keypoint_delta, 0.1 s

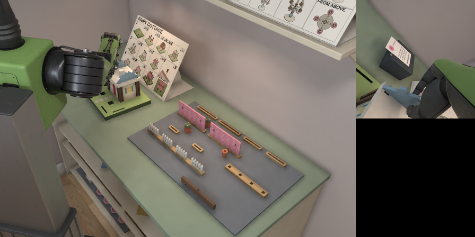R -296 880 1465, 24 94 22, -52 -6 85, 8, tips 15 30 124, 15 64 126, 7 43 70, -10 40 64. Base. Camera 1859, 1 64 77, 100 -1 0

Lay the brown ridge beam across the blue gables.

R500494500502501496498500504t500499500i500500500m500500502r500500501 B500500500
